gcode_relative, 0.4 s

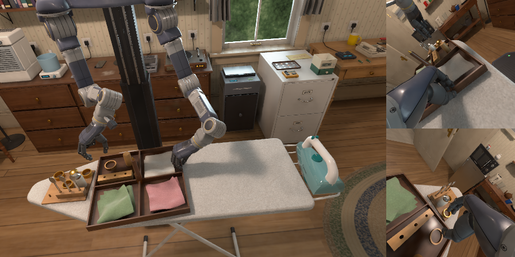R 450 -93 1007, 0 0 -100, 41 -91 -1, 44, tips 15 17 124, 24 76 125, 7 77 125, -10 40 66, -22 40 59. L 446 233 906, 0 -14 -99, 1 99 -14, 0, tips 16 -40 124, 21 -55 126, 3 -55 125, -12 -54 122, -28 -51 108. Base. Camera 1123 263 1649, -77 3 -64, 8 100 -5

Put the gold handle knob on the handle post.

T1 G91 G1 X-0.1 Y-64.6 Z-3.7 A0.1 B-0.2 C5.0 S44.1
T2 G91 G1 X0.0 Y0.0 Z0.0 A0.0 B0.0 C0.0 S0.0
